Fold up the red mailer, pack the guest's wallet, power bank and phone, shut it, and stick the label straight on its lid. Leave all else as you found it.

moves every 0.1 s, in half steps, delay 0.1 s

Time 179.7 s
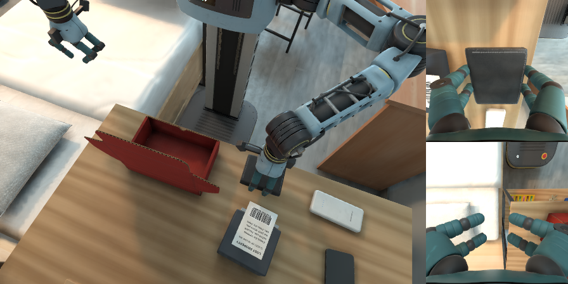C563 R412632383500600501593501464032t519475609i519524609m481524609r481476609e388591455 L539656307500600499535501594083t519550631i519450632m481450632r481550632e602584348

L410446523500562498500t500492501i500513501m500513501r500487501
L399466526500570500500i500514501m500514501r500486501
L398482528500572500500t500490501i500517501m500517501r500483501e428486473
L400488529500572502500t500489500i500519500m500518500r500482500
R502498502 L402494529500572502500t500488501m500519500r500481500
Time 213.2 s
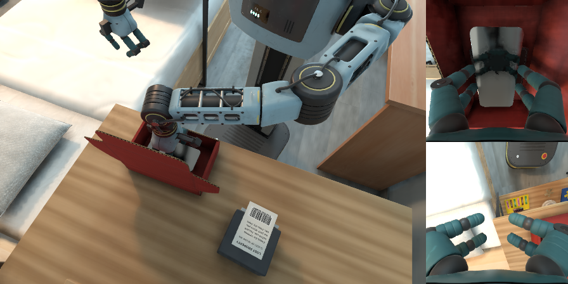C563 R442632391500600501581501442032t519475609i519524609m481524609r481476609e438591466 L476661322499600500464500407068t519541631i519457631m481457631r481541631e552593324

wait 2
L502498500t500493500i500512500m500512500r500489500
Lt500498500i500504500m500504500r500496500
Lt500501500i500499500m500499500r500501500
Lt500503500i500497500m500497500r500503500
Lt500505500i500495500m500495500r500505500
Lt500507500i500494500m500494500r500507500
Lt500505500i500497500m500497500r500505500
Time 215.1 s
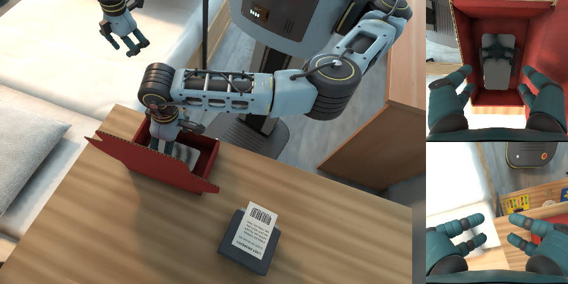C563 R442632391500600501581500442032t519475609i519524609m481524609r481476609e438590466 L479644322499600500468499405082t519549631i519451631m481451631r481549631e556584321

L629472467500448498500e616472442
L637486467502444498500e625480448
L641492467502442498500e631486457
L642492465502442498500
L640492463502442498500
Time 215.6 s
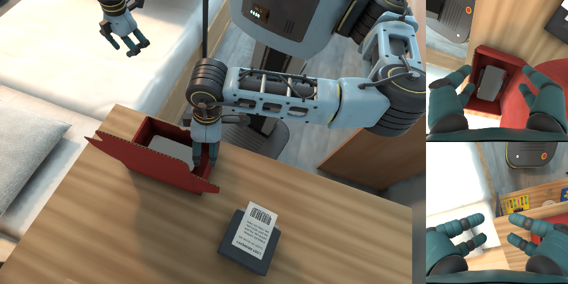C563 R442632391500600501581500442032t519475609i519524609m481524609r481476609e438590466 L503637316498600499502499400082t519549631i519451631m481451631r481549631e579578309

L641490461502442498500
L642492462503442496500
L644492462501442496500e636504511
L644492464501442496500e632504523
L642490465500442498500
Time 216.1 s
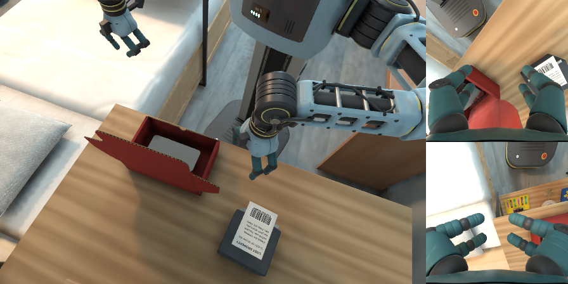C563 R442632391500600501581500442032t519475609i519524609m481524609r481476609e438591466 L531635309498600499541500409082t519549631i519451631m481451631r481549631e608578307

L639488469502442498500
L637490471502444498500
L626492472500448498500
L607494477500456498500
L573496484500470498500
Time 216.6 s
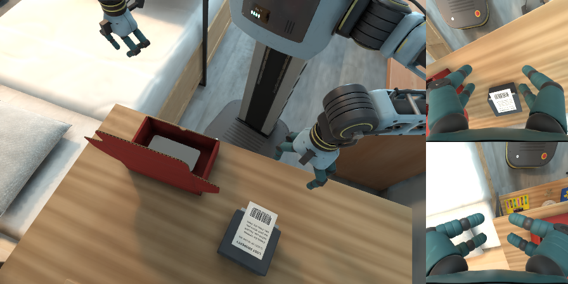C563 R443632391500600501581500442032t519475609i519524609m481524609r481476609e438591466 L558633302498600499572501431082t519549631i519451631m481451631r481549631e634582315

L540498492
hold
hold
hold
hold
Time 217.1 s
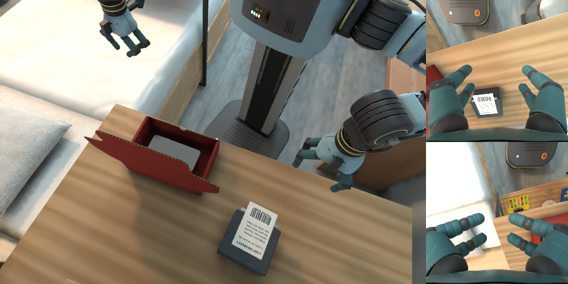C563 R442632391500600501581501442032t519475609i519524609m481524609r481476609e438591466 L567633300499600499581500441082t519549631i519451631m481451631r481549631e641585320

B500496503
B502486513
B505472527
B507459539
B508450548
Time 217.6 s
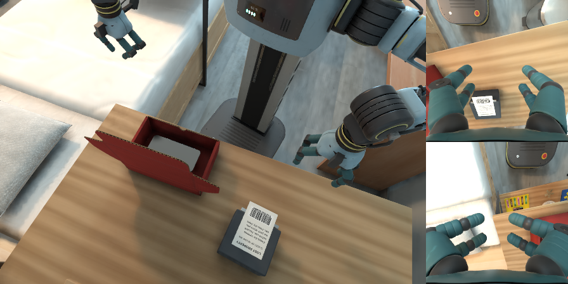C563 R438632388499600501584501446032t519475609i519524609m481524609r481476609e431591464 L568633304499600500584501446082t519549631i519451631m481451631r481549631e639584326

B509446552
B509446551
B508451547
B507460539
B505472526
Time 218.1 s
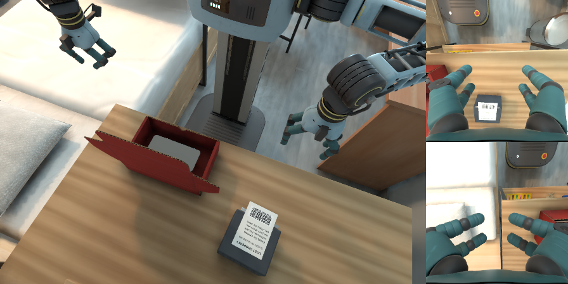C563 R419632377500600501593500463032t519475609i519524609m481524609r481476609e399591450 L562633319500600499593500462082t519549631i519451631m481451631r481549631e630585354

B502487512
hold
hold
L504500501500500500500
hold
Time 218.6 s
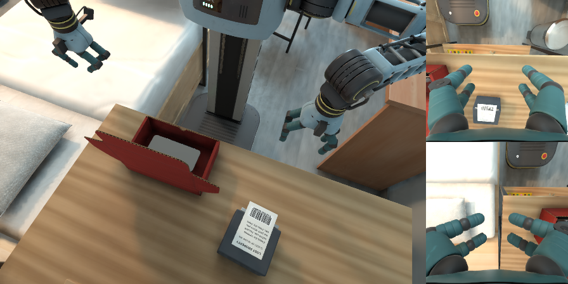C563 R417632374499600501594501466032t519475609i519524609m481524609r481476609e392591445 L562633322499600499594500465082t519549631i519451631m481451631r481549631e627585361

hold
hold
hold
L504500503
hold
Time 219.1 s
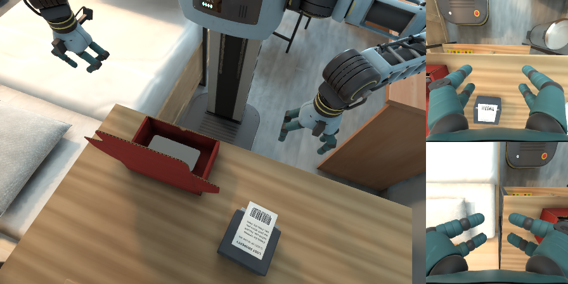C563 R416632375500600501594501466032t519475609i519524609m481524609r481476609e392591446 L562633321500600499594500465082t519549631i519451631m481451631r481549631e626585360

hold
hold
Rt500497505i500504505m500504505r500497504
Rt500486515i500515516m500515516r500485515
Rt500472521i500530522m500530522r500470522
Rt500465517i500535518m500535518r500465518
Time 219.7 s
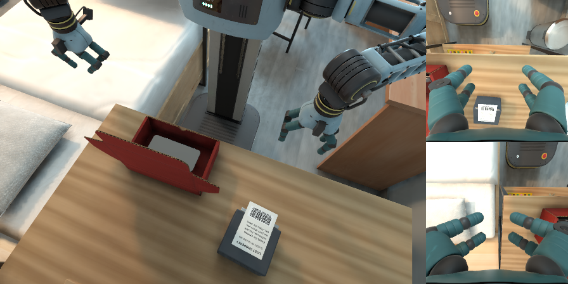C563 R416632375500600501594501466040t519471615i519528614m481528614r481472614e392591446 L562633322500600499594500465082t519549631i519451631m481451631r481549631e626585360

Rt500475508i500530508m500530508r500471508
Rm500517501r500483501
Rt500494499
hold
hold
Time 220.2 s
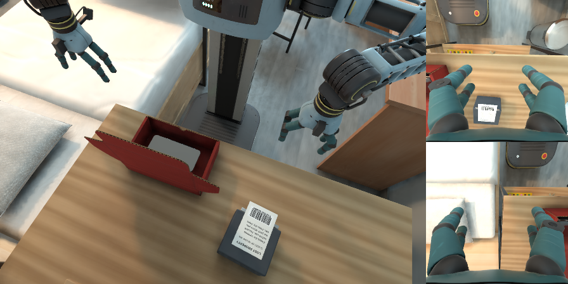C563 R416632375500600501594501466112t519435631i519566631m481565631r481434631e392591446 L562633322500600499594500465082t519549631i519451631m481451631r481549631e626585360

R502492502e500494498 L500492502e498492498
R502478502e500478498 L500476502e498478498
R500458502e500460498 L502458502e498458498
R500442502e500446498 L502442502e498446500
R500432502e499444496 L502432502e498442498
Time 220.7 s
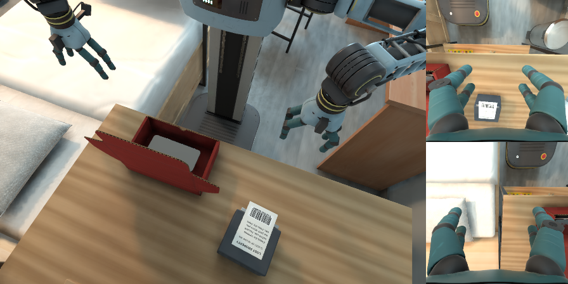C563 R416628375500600501594501466112t519434631i519567631m481566631r481434631e392588445 L562629322500600499594500465082t519549631i519451631m481451631r481549631e626582360

R502434502e501444496 L500434502e498442498
R502440502e500442498 L500440502e498442498
R502452502e500442500 L500452500e500442500
R502468502e500458500 L502468502e500458500
hold
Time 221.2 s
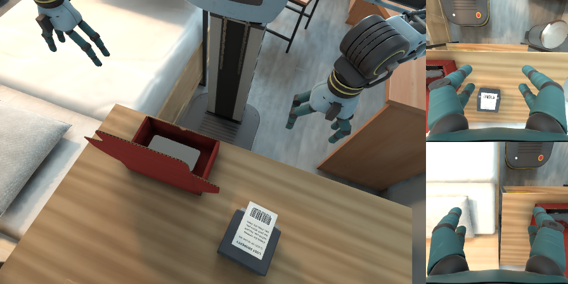C563 R416616375500600501594501466112t519434631i519567631m481566631r481434631e392576445 L561617321500600499594500465082t519549631i519451631m481451631r481549631e626570360

L502494502
hold
hold
R502498480491484496500t500510500i500489500m500490500r500510500 L486500489496516509500t500490500i500509500m500509500r500492500
R502500460482466490500t500513500i500487500m500488500r500513500 L469504473492534519500t500488500i500512500m500512500r500489500
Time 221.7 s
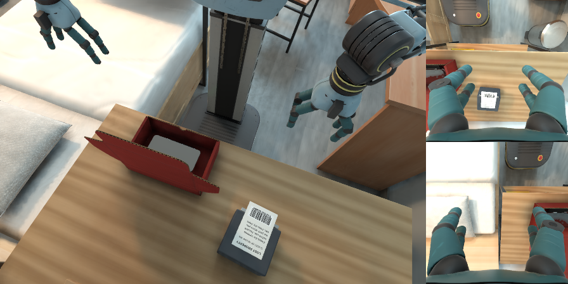C563 R417615375500600501594500466112t519434631i519566631m481565631r481434631e392574446 L561616321500600499594500465082t519549631i519451631m481451631r481549631e626567360

R503506433473446484500t500512500i500488500m500488500r500512500 L448508455488552530500t500488500i500512500m500512500r500489500
R501510416466434479500t500512500i500488500m500489500r500511500 L434512442487564536500t500488500i500512500m500512500r500489500
R503512405460426478500t500512500i500488500m500489500r500512500 L428514434483572542500t500488500i500512500m500512500r500489500
R504514401458422477500t500512500i500488500m500488500r500512500 L426512430481576545500t500488500i500512500m500512500r500488500
R502514398456422477500t500512500i500488500m500489500r500512500 L425508428480578547500t500490500i500512500m500512500r500488500
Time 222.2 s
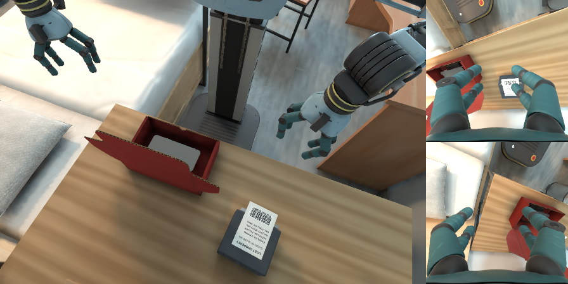C563 R417617359516598485599485507076t519455631i519547631m481548631r481452631e392575443 L550618311477597497572515432045t519529631i519469631m481469631r481533632e624568357

R500516398456422475500t500512500i500488500m500489500r500512500 L425508428480578547500t500495500i500506500m500506500r500494500
R501516396454422474500t500512500i500488500m500488500r500512500 L425510428480578547500t500496500i500505500m500505500r500494500
R503516394454422474500t500512500i500488500m500488500r500512500 L423512429480578547500t500497499i500504499m500504499r500495499e438518445
R505516395454422476500t500512500i500488500m500488500r500512500 L424514432480578547500t500494498i500509497m500509497r500490497e426524440
R507516397456422477500t500505500i500489500m500488500r500512500 L422514433480576547500t500499500i500501500m500501500r500498500e408530439
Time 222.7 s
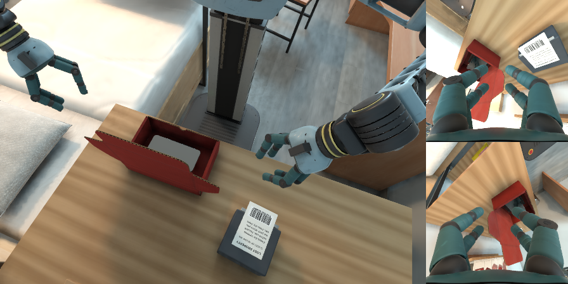C563 R418620338545586475575479563042t519473631i519531631m481531631r481469631e393581431 L533620296449585508519520404026t519521631i519478631m481478631r481522631e616570349

R507516395456422477500t500505500i500495500m500494500r500505500 L420518433480576547500t500501501e386540436
R509518398458426477500t500502500i500495500m500494500r500505500 L419522437481572545500t500503501e364550438
R520524420467444483500t500505499i500495499m500495499r500505499e581526372 L429528459485554534500e380552455
R528526451478466489500t500501500i500499500m500499500r500501500e571542410 L442528484491532523500r500501500
R526522481i500499500m500499500r500501500e546542454 L465522503
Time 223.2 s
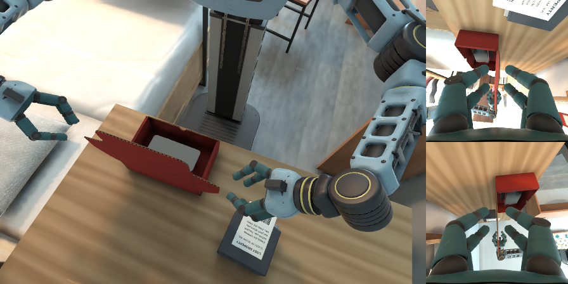C563 R420624318568571482533492594025t519480631i519521631m481521631r481479631e404586404 L518625284435571528468508406026t519521631i519479631m481479631r481521631e594578336

Re525528477
Rt500499500
hold
R502502502500500500500
R500500502
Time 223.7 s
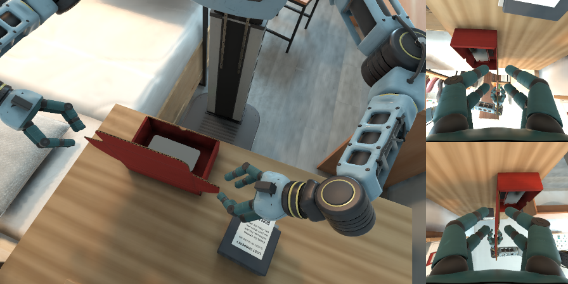C563 R422626317570569483529495595026t519479631i519521631m481521631r481479631e410592399 L514627284434569529464505407026t519521631i519479631m481479631r481521631e589581335

hold
hold
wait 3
L499498504
hold
hold
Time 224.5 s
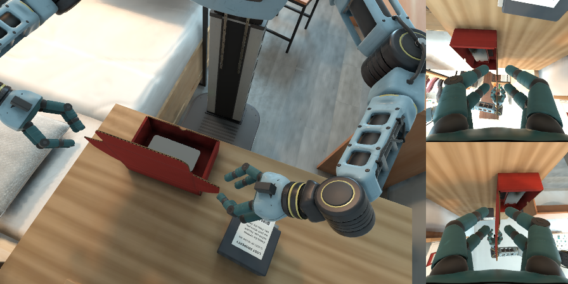C563 R422626317570570483529495595026t519479631i519521631m481521631r481479631e410592399 L514627284434569529464505407026t519521631i519479631m481479631r481521631e589581335

hold
R510506502 L493506507
R520514500500502500500 L485516511
R531524500500504500500 L476526518
R537528499500506500500 L469530520
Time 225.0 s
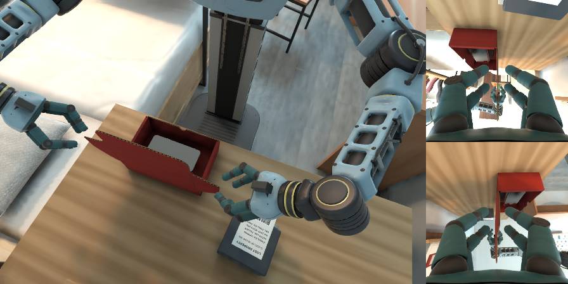C563 R424627316570570482530494595026t519479631i519521631m481521631r481479631e410593399 L513628285434569529464506407026t519521631i519479631m481479631r481521631e589581335

R541532500500506500500 L467534522
R541532498500506500500 L465536521
R539532498500506500500 L468534518
R533528499 L472530517
R522520500
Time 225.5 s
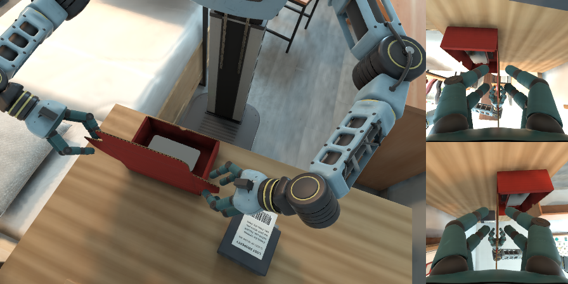C563 R432634316569570480533494594026t519479631i519521631m481521631r481479631e410598402 L506635289434569530464506407026t519521631i519479631m481479631r481521631e587585335

L490508508
L497502505
hold
R502498502
hold
Rt500505500i500495500m500495500r500505500 Lt500495500i500505500m500505500r500494500
hold
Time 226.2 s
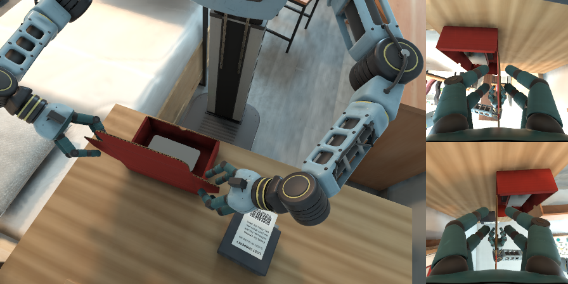C563 R434636315569570479534494594026t519479631i519521631m481521631r481479631e410600402 L504637290434569529464505407026t519521631i519479631m481479631r481521631e586586335

Rt500505500i500495500m500494500r500505500 Lt500495500i500505500m500505500
Rt500505500i500495500m500494500r500505500 Lt500495500i500505500m500505500r500494500
Rt500505500i500495500m500494500r500505500 Lt500495500i500505500m500505500r500494500
Rt500505500i500495500m500494500r500505500 Lt500495500i500505500m500505500
Rt500505500i500495500m500494500r500505500 Lt500495500i500505500m500505500r500494500
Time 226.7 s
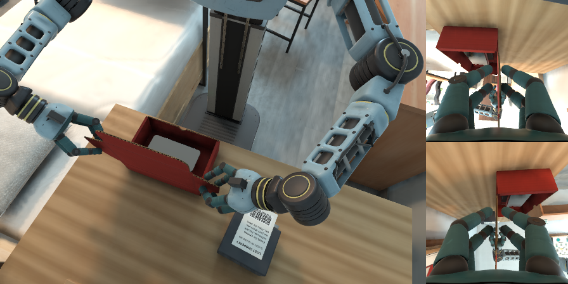C563 R434636315569570479534494594011t519487631i519514631m481513631r481486631e410600402 L504637290434569529464505407012t519514631i519486631m481486631r481513631e586586335

Rt500505500i500495500m500494500r500505500 Lt500495500i500505500m500505500r500494500
Rt500505500i500495500m500494500r500505500 Lt500495500i500505500m500505500r500494500
Rt500505500i500495500m500499500r500505500 Lt500495500i500505500m500505500r500499499
R503498507500510500500t500504498i500494497m500493496r500506497 L503498507500490500500t500496498i500507497m500506497r500492496
R506500511500526502500t500512493i500481490m500479488r500519490 L503498513498476498500t500488493i500520489m500519489r500479488e541490508
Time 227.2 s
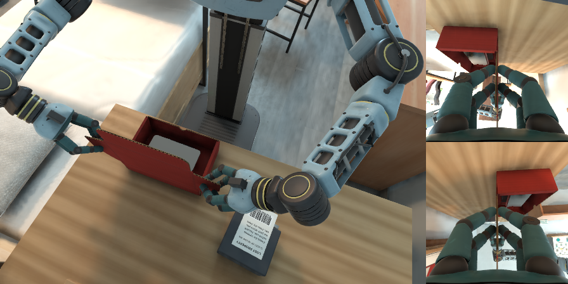C563 R433636315569570479534494594000t519492632i519509632m481508632r481492632e410600402 L504637289434569529465505407000t519507632i519491632m481492632r481509632e586586335

R510500520500544502500t500520487i500470480m500468478r500529480 L506498522498456498500t500480487i500530479m500529480r500468479e572486519
R514498529499560504500t500523486i500468477m500465475r500532477 L508498530497440495500t500478486i500532477m500532477r500466476e590474528
R518496534501572504500t500522487i500469478r500531478 L507498536496428497500m500531478
R522496533502578502500 L502498539496422497500r500467477
R527496530500580502500m500466476r500530479 L500498541498420498500r500468477
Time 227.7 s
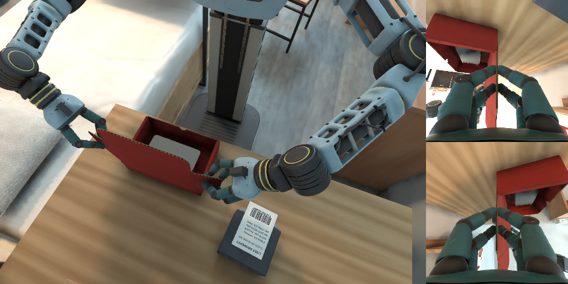C563 R435636318557572460561496579000t519494630i519506630m481507631r481494630e403603417 L505637292430571507494504400000t518506630i519494630m481494630r481506630e599582339

R530498524500580502500 L496498542500420500500
R532498521500580502500 L491498543500420500500
R533498517500580502500 L488498540500420500500
R534500513500580502500 L483498535498420500500
R535500507498582502500 L476496530496418501500
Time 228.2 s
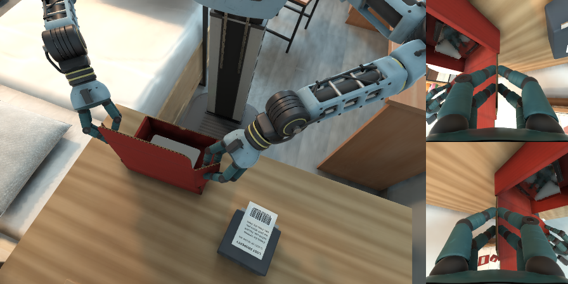C563 R440636323526573437593498536000t518494630i519506630m481507631r481495630e400602429 L504637299439573469547502412000t518506630i519494630m481493630r481506630e607576342

R536500503498582502500 L470496527496418501500e425524466
R537500499498584502500 L467498522494416501500
R533498497498580502500 L467498520496422499500
R530498494498570502500 L470498518496430499500
R523502498491556504500 L478500518489446502500
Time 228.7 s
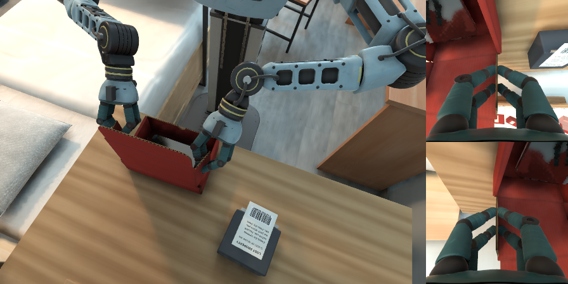C563 R447636323488573433598500482000t518494630i519506630m481507631r481494630e408612420 L500637304465572440587500450000t518506630i519493630m481494630r481506630e593581336

R521510508480538506500 L487508524478464508500
R518518522465522513500 L498516532465480513500
R520530533451510519500 L507526538451490519500
R517536536442502523500 L510536539441500521500e484550509
R515542538438494524500 L513542537436506522500e483552511
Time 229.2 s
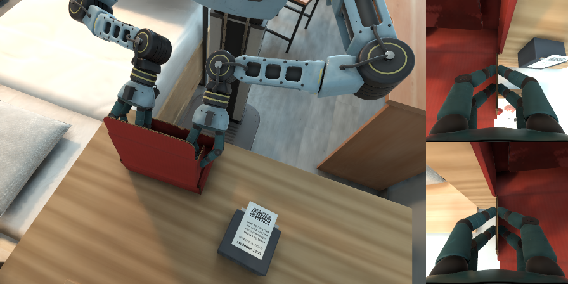C563 R450638325466560428590499457000t519494630i519506630m481507631r481494630e415619417 L498639308479559422597500474000t518506630i519493630m481493630r481506630e582587335

R514542533442488525500 L514544531439510520500
R511540529448486524500 L513542525446512516500
R508530522461488521500 L511534518457512512500
R507518514
hold
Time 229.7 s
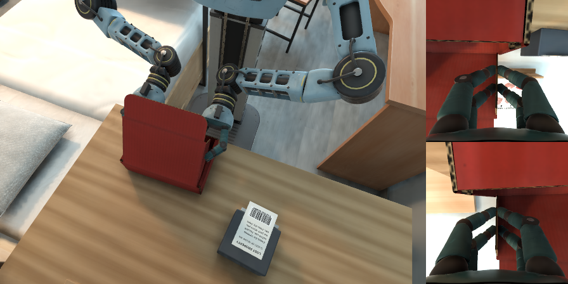C563 R452645331464523410593498462000t519494630i519506630m481506631r481494630e414623429 L501646313469522408595501468000t518506630i519493630m481493630r481506630e579597337

hold
hold
hold
Rt500516491i500476485m500474484r500525485
Rt500506498i500491496m500491496r500509496
Rt500499500i500501500m500501500r500499500
